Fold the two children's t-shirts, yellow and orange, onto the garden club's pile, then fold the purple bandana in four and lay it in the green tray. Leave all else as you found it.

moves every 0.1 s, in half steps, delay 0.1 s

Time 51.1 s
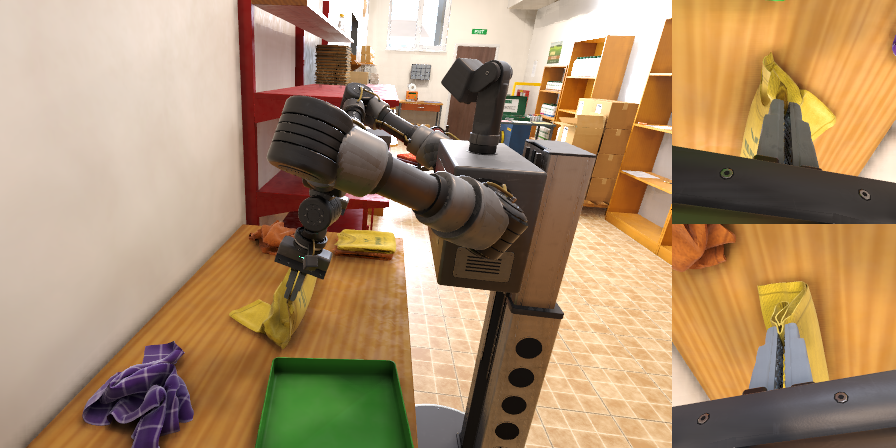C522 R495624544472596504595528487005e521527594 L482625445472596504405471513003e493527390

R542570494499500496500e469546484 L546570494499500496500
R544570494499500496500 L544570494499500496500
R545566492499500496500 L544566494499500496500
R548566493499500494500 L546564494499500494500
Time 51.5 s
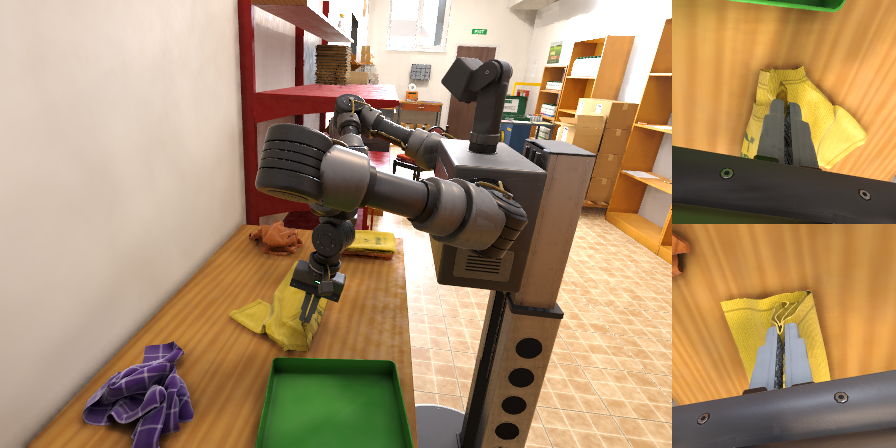C522 R503638543474597504596526487005e515536591 L491638443474597503404474513003e488536395

R544558494 L544558494
R540546494499500496500 L540548496499500496500e485530534
R536538495499500496500 L536540497499500496500e489496550
R532532496499500496500 L530530498499500496500e494472561
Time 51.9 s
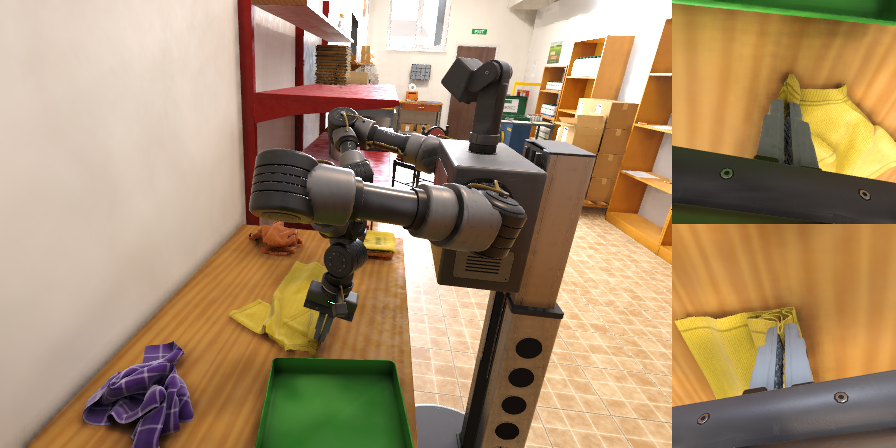C522 R512649542477597503596523487005e511547587 L499649442477597503404477513003e483546401

R524524499499500496500 L522520497e497476549
R518518499 L514516498500500498500e498490529
L506508499500500498500e499498510
Le500500502
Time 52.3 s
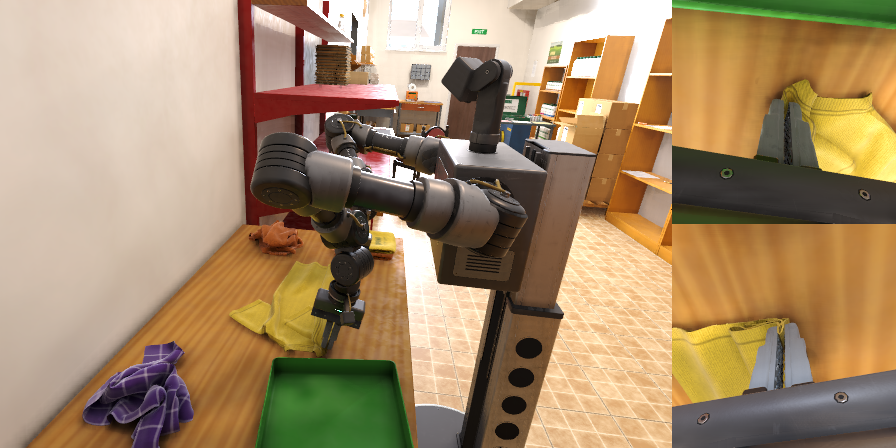C522 R516653542479598503597521487005e509552585 L503653442479598503403478513003e482543410

hold
hold
hold
hold
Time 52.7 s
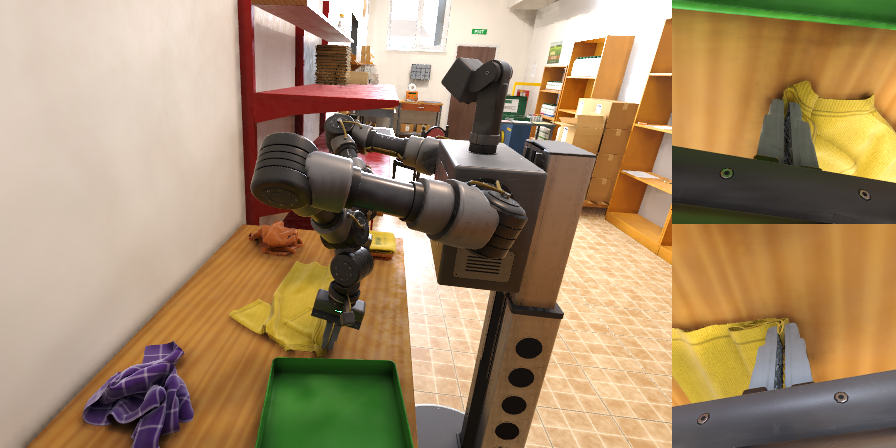C522 R516653542479598503597521487005e509552585 L503653442479598503403479513003e482543411

hold
R502496500 L502498500
R502486500e500484500 L502486500e500486500
R500472500e500470500 L500472500e500470498
R500458500e500456502 L500456500e502456498
R500450500e502448502 L500450500e504448497
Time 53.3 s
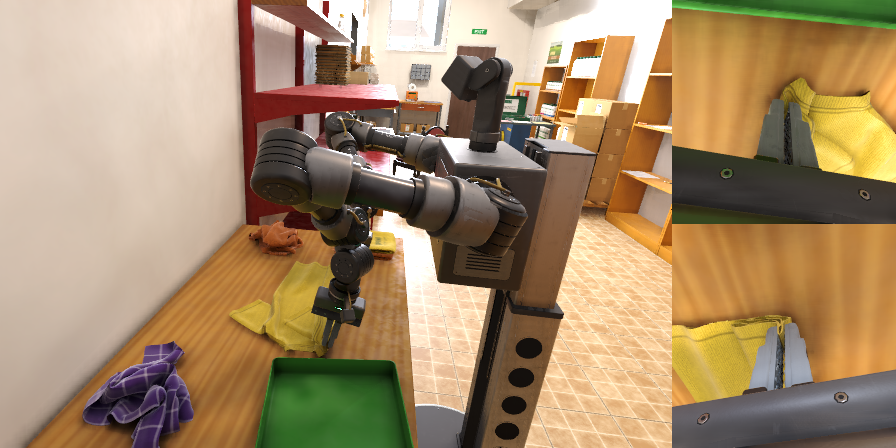C522 R516650542479598503597521487005e509549585 L503651442479598503403479513003e483540411

R500452500e502452502 L502454500e502452498
R500460500e500458500 L500460500e500458498
R500462500e500462500 L500460500e500460500
R500462500e500462500 L500460500e500460500
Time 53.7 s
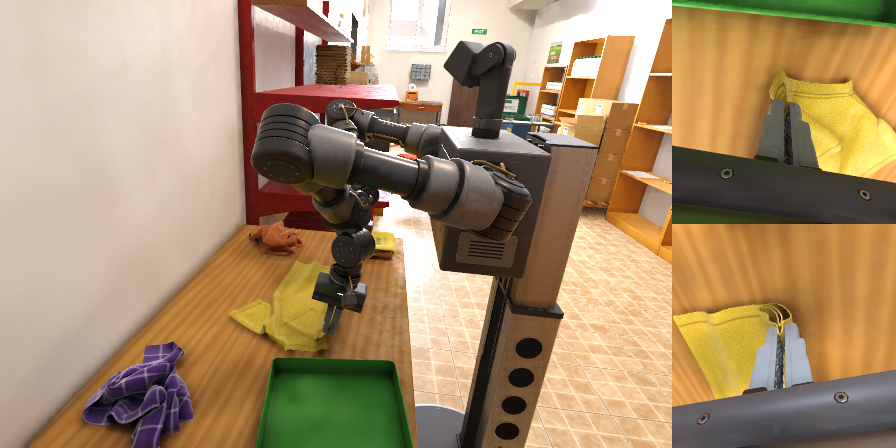C522 R516641542479598503597521487005e509540585 L503642442479598503403479513003e483531410

R502462500e500462502 L502462500e500462500
R502466500e500466500 L502466500e498466500
R500464500e500462502 L500464500e500462500
R500466500e500466502 L500466500e498466498
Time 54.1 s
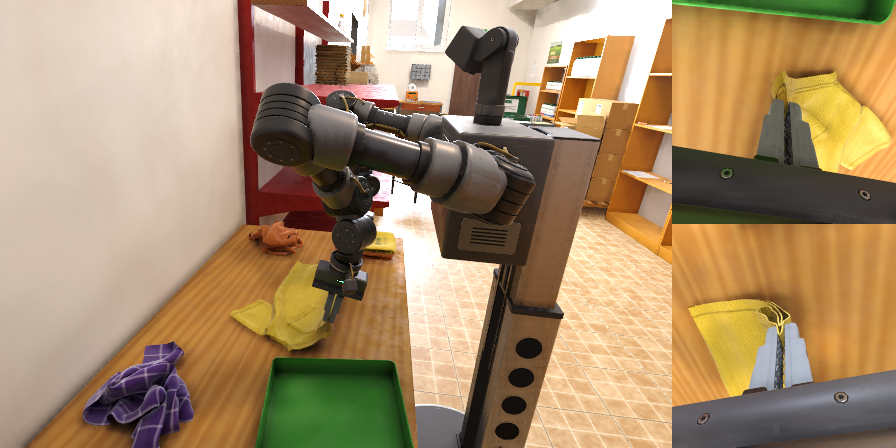C522 R516634541479598503597521487005e509533585 L503634442479598503403479513003e483524411

R500464500e500464502 L500466500e498464498
R500462500e500462500 L500462500e500462498
R500462500e500460500 L500462500e500460500
R502464500e500464500 L500464500e500464500
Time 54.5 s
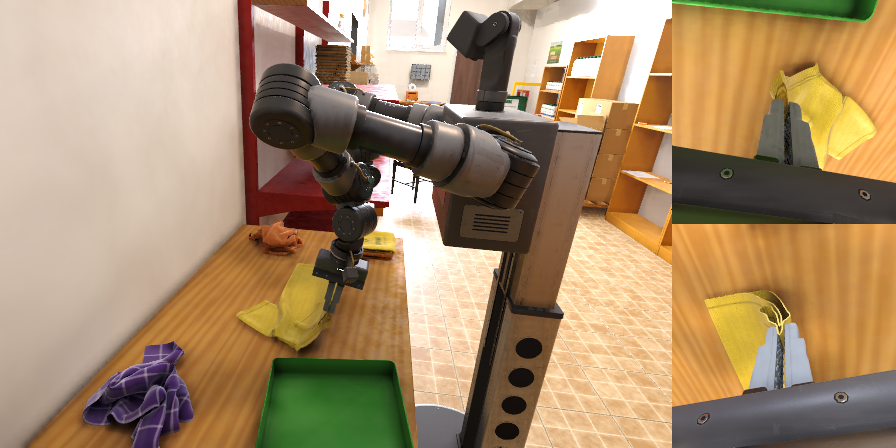C522 R516627541479598503597521487005e509525585 L503627442479598503403479513003e483516411

R502468500e498470502 L500468500e498468500
R500478500e498480502 L500478500e496480501
Re500490500 Le494492501
hold
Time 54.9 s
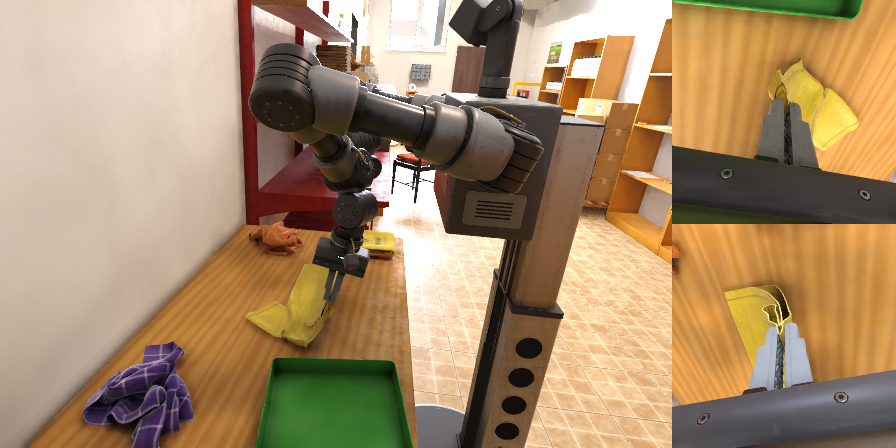C522 R516621541479598503597521487005e509520585 L503621442479598503403479513003e483510411

hold
hold
hold
hold
hold
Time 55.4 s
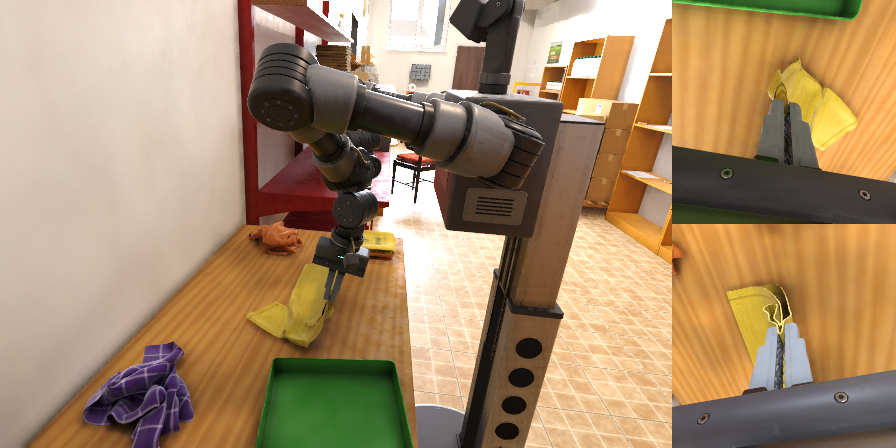C522 R516621541479598503597521487005e509519585 L503621442479598503403479513003e482510411

R502500502499500494500 L502500500499500494500
R504502501498500488500 L504502499498500488500e501508465
R510504501497500478500 L508504499497500478500e505518447
R514508498494500473500 L514508498496500472500e504530439
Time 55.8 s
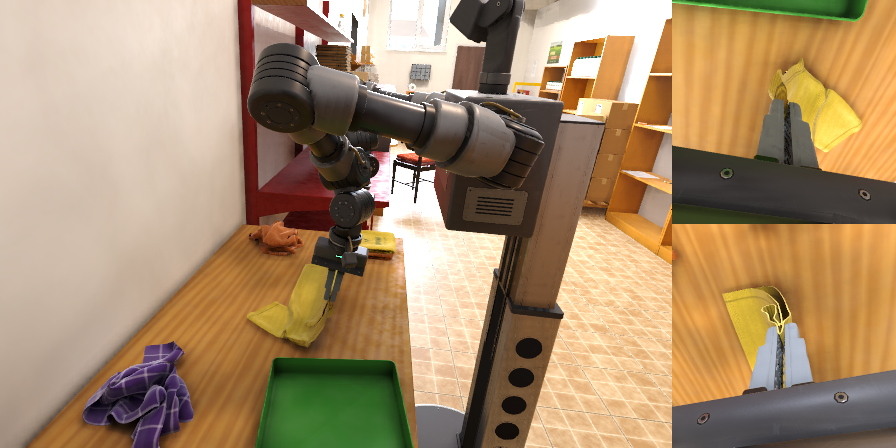C522 R517621542484599503598516487005e509519587 L503621442484599502402484514003e483511408

R524516497494500475500 L522516497496500474500e499540452
R532524498497500480500 L532524496497500480500e496554470
R540536496499500490500 L538532495e494568483
R540540496 L540536494e494566497
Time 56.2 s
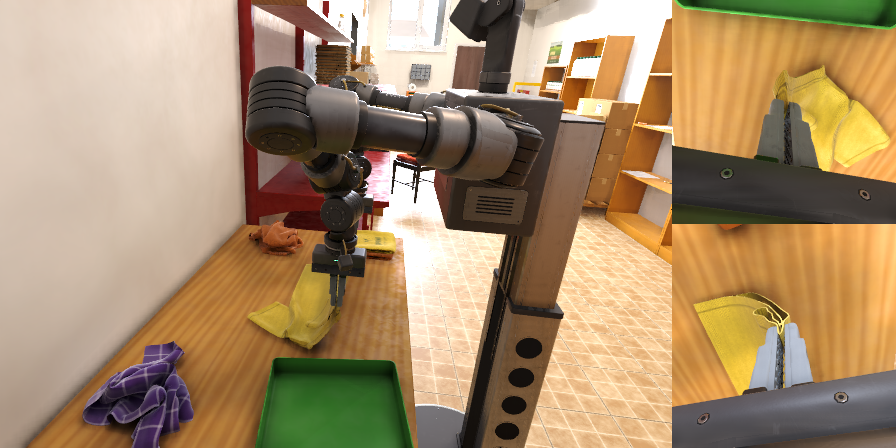C522 R521625541499600500599501487005e511522592 L508625441500600500401500514003e483518399

R538542495 L538540495e493558509
R536540495 L536542497
R532542496 L532544498e493560511
R530546496 L530546496e500572500
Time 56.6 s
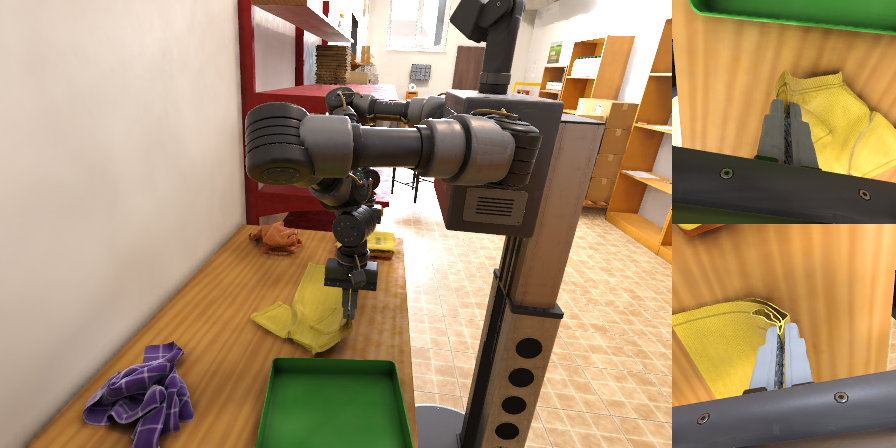C522 R529633540500600500599500486005e509531590 L515633440500600500401500514003e481530400

R526546496 L527548494
R526548496 L525550494
R522546497 L522548495
R522548497e510562501 L520548497e510564486
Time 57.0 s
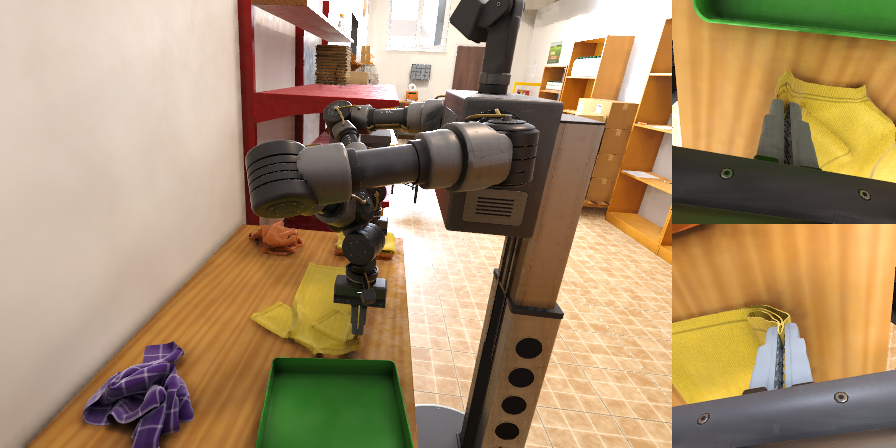C522 R534642539500600500599500486005e509542588 L520642440500600500401500514003e482544401

R518544498e516566510 L516546498e517568477
R514540498 L510540499
R508530499 L508530497
R506522501 L506520499
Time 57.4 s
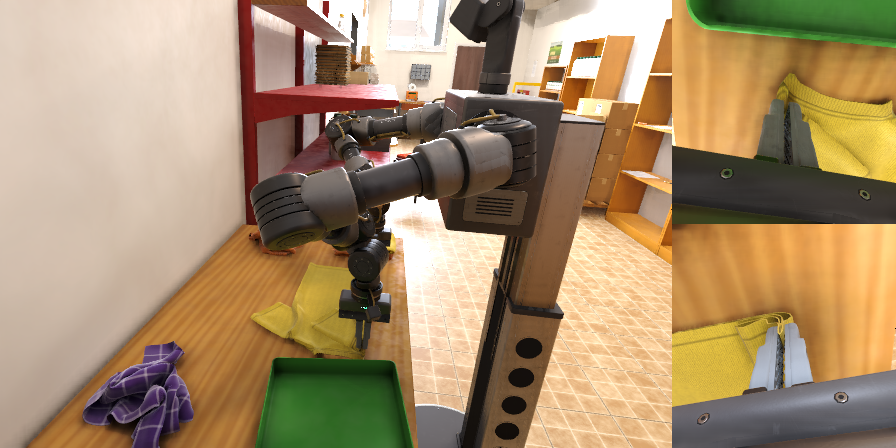C522 R537651539500600500599500486005e511554588 L523651439500600500401500514003e485556398

hold
hold
hold
L500500498
hold
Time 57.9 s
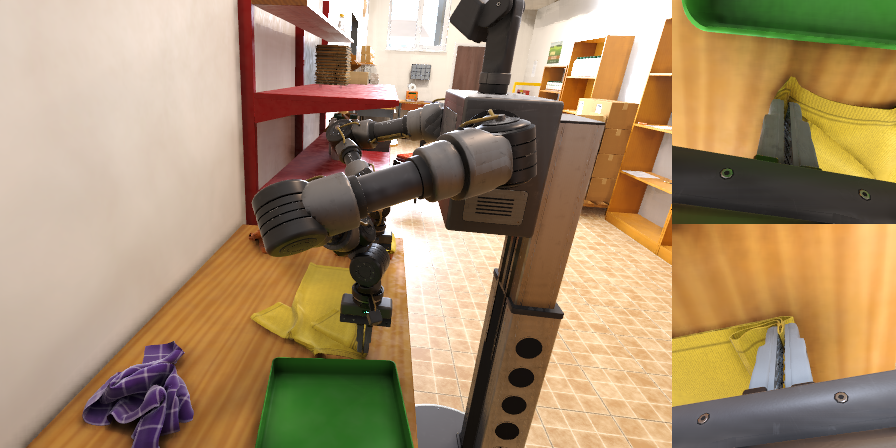C522 R538653539500600500599500486005e512557589 L524653439500600500401500514003e485558398

R502494500 L502494500
R504488499 L504488499
R508482499 L510482499
R514482498 L514482498500500502500
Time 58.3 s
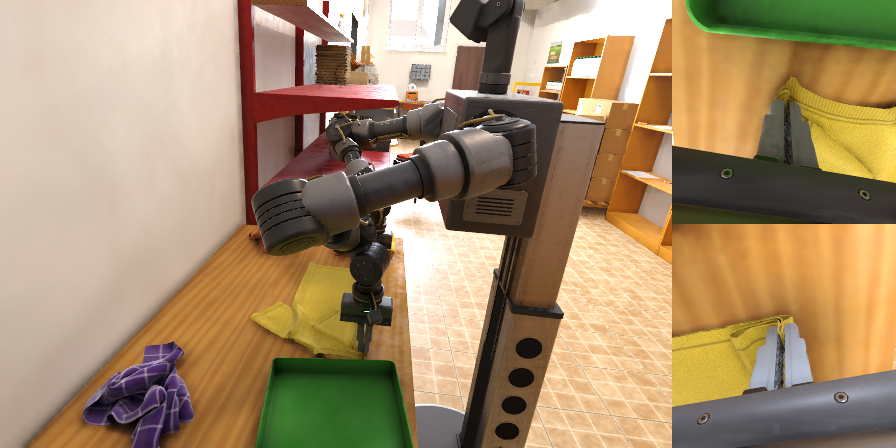C522 R538652539500600500599500486005e512556589 L524652439500600500401500514003e485558398

R520492497503500508500 L518490498501500508500
R524502497504500514500 L522502497502500514500
R523510495504500518500 L526510496501500518500e494532586
R522510495502500518500 L524510497502500518500e497526605
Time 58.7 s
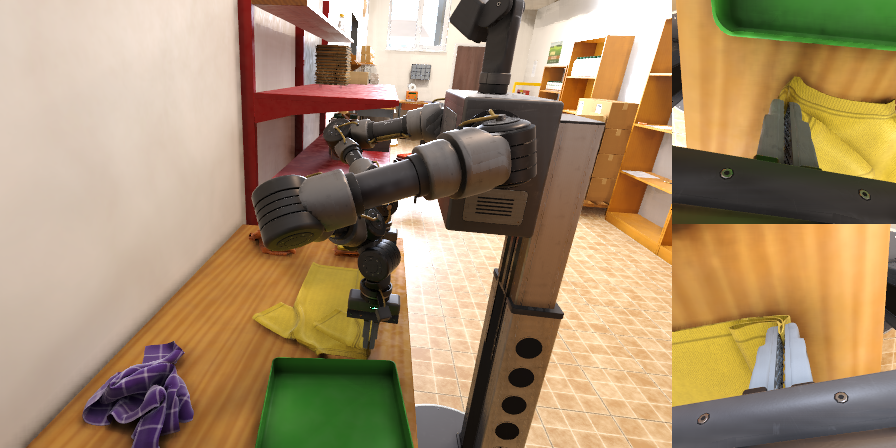C522 R541650539495600501599505486005e510556583 L527650439495600501401495514003e484559403

R524512497502500512500 L524510499502500512500e500520601
R524512497 L522512499e505514580
R520510497500500502500 L520510499e506514554
R514508498e496506472 L514508498e506514531
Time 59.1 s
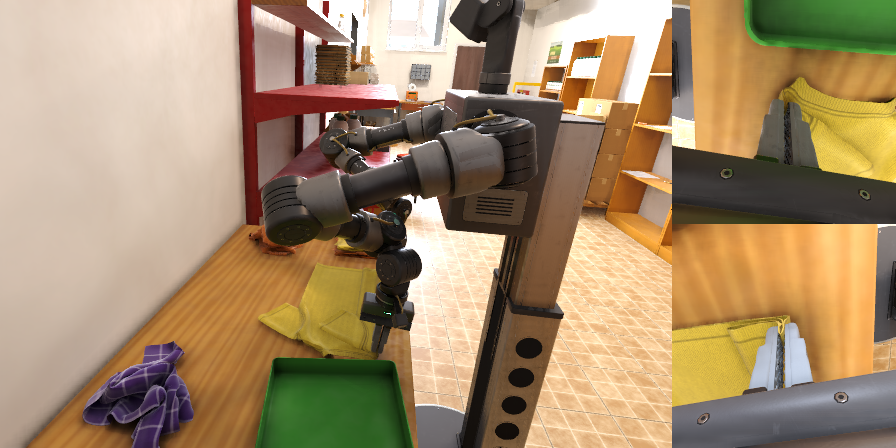C522 R546652538487599502598513486005e507562570 L532652438487599502402487514003e484563421

Re496498482 L508504497e506506513
Le503502504
hold
hold
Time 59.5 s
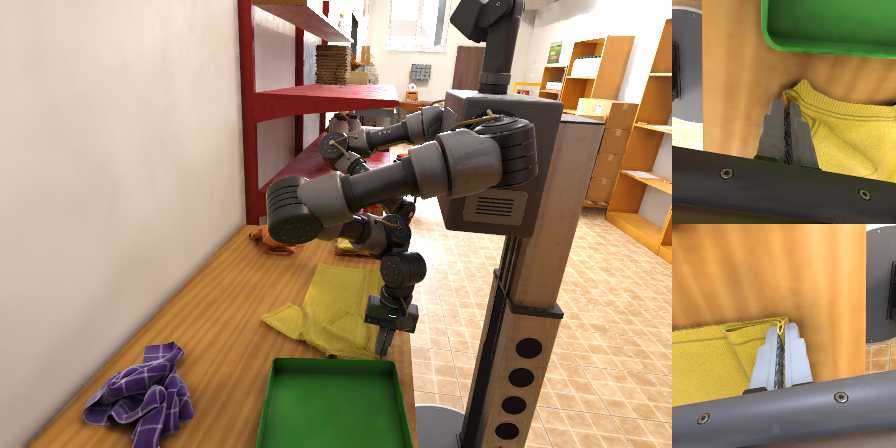C522 R547653538486599502598514486005e507563566 L534653438487599502402487513003e485565425

R500500500500500500522 L500500500500500502523
hold
hold
hold
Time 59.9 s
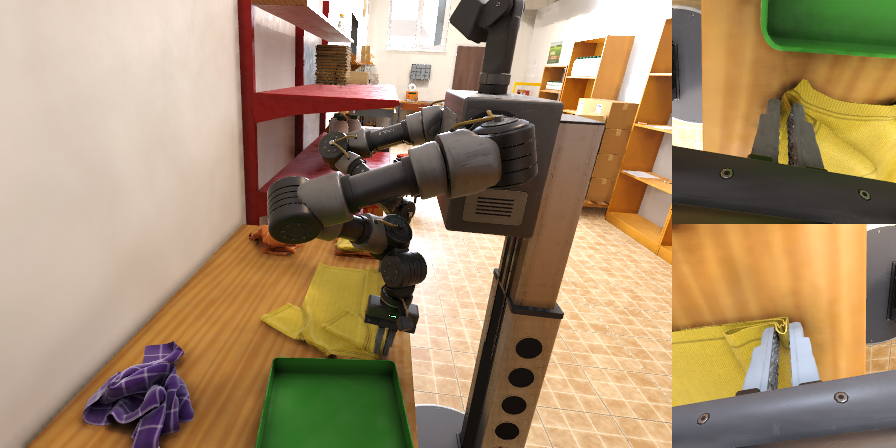C522 R547653538486599502598514486019e507563566 L534653438486599502402486513016e485565427

hold
hold
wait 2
R500498500500500498500 L500498500499500496500
R500494500499500492500 L500492500499500492500
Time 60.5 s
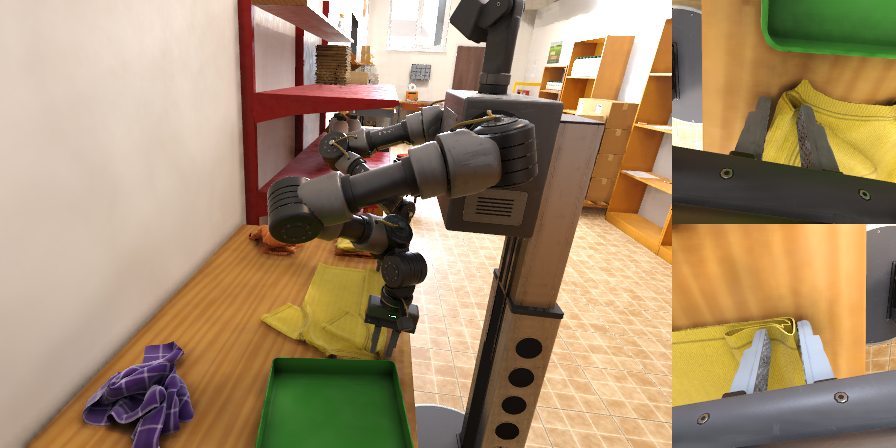C522 R547653538486599502598514486027e507563566 L534653438486599502402486514026e485565427

R500486500498500484500 L500486498498500484500
R502478500497500476500 L500478498497500476500
R498464500496500472504 L494464503496500472504
R490450501494500475500 L487446508498500474500
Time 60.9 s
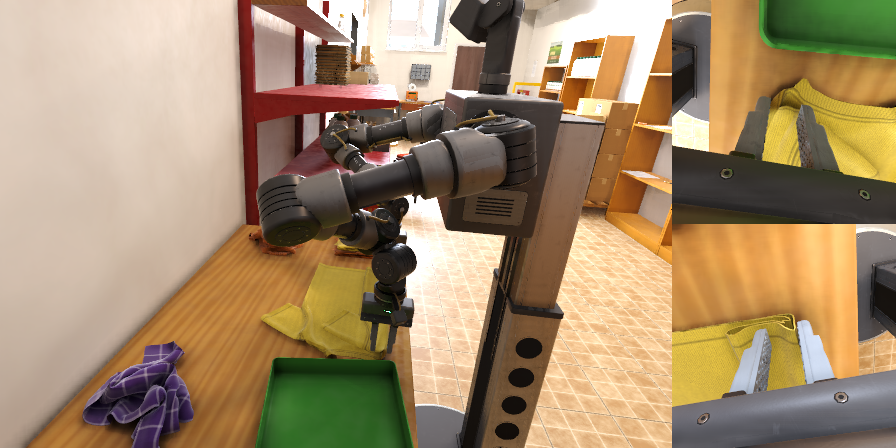C522 R547650538498600501599502486027e508559576 L533650437498600500401498514026e483561413

R475444506496500482508 L470438518499500482508
R457452510 L450444529
R441464514500500500503 L431456540500500500503
R437472515 L419466542
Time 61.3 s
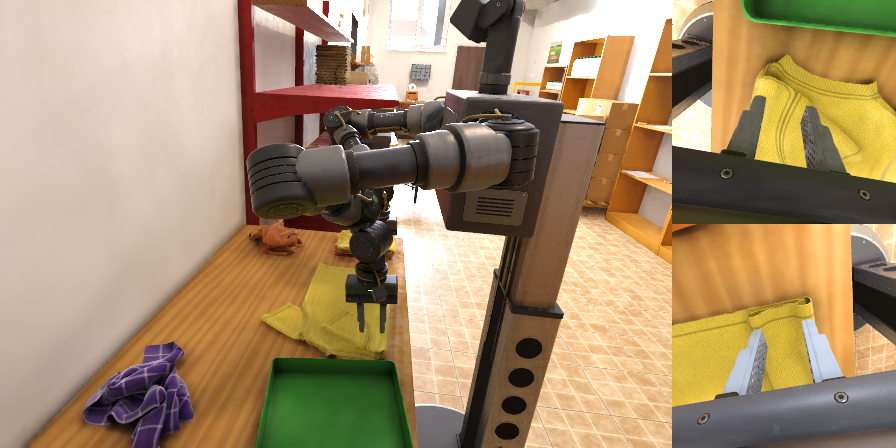C522 R541640539508600499599492486038e509546587 L526639442508600499401508514037e481546404

R435480513501500504500 L415474542501500504503
R435486511501500504500e507464521 L411480543
R435492511501500504504 L411486545501500504500e496464515
R435496513501500504500 L410492547501500504500
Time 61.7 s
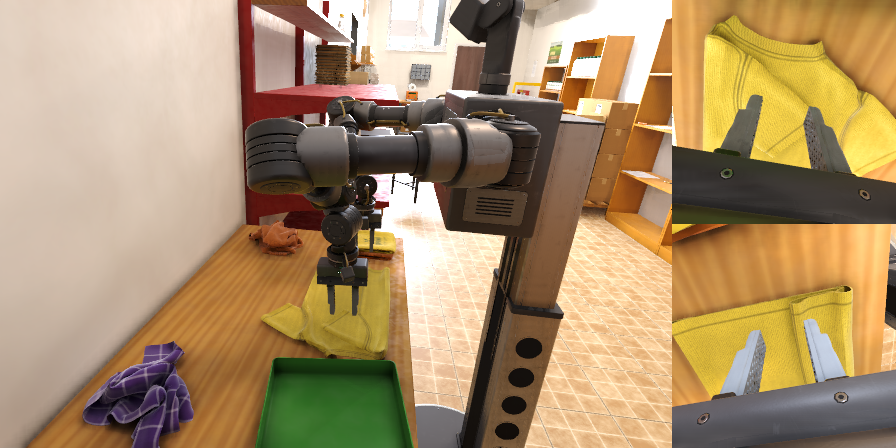C522 R529637541506600499599494486042e511538593 L510634450506600499401506514040e481536404

R435498513501500504500 L408498549501500506500
R437498513501500504500 L410500549
R437496513501500506500 L410502547501500504503
R439498511 L410504547501500506500
